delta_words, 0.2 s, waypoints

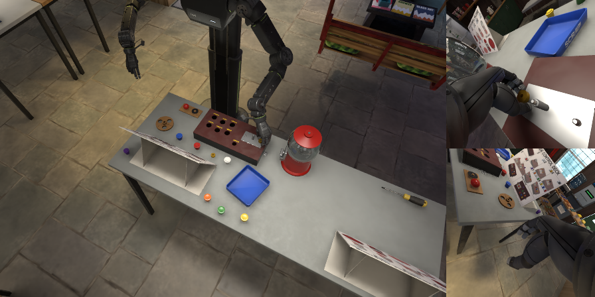R -489 1137 1237, 0 100 0, 21 0 -98, 50, tips 13 8 104, 20 71 106, 5 71 105, -8 34 56, -18 33 50. L 197 1213 820, 1 100 -2, -46 2 89, 28, tips 13 -19 105, 20 -60 105, 5 -60 106, -8 -34 56, -18 -32 50. Base. Camera 2090, 0 84 54, 100 0 0

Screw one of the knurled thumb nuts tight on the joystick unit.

R right 0 tipaway 0 open 1t500499501i500500500m500500500r500500500l500500500 L cw 8 close 10t499495500i500505500m500506500r500500500l499500499 B500500500
